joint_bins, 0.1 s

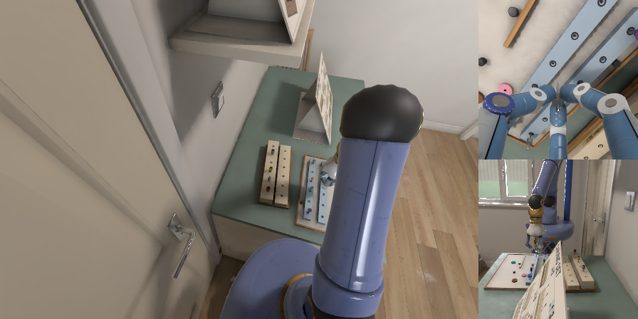R joints -17 34 -27 113 25 38 -124, 483 -42 102, 0 0 -100, -12 99 0, 8, tips 0 -12 146, 10 5 147, -11 6 146. Torso joints 587. Base. Camera 11 172 782, 57 17 -80, 28 -96 0

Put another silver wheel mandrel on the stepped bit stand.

119 128 128 123 126 133 140 0 128 128 128 128 128 128 128 128 128 128 128 128 128
